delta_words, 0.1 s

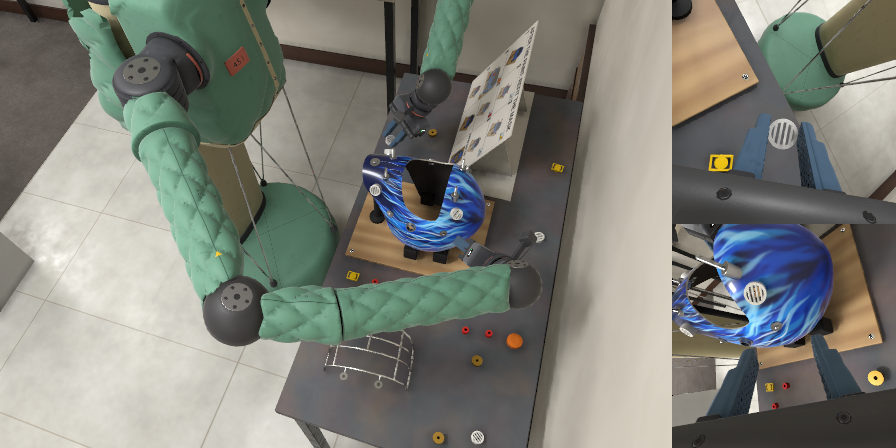R 185 1087 598, -25 63 74, 79 57 -22, 50. L 34 1198 1014, -52 85 -2, -46 -27 84, 26. Base. Camera 2044, -8 85 53, 100 10 0

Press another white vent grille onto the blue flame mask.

R right 1 down 21 near 55 tipnear 5 ccw 6 tipright 9 L right 4 up 42 near 2 tipaway 12 ccw 18 tipleft 2 close 26 B500500500
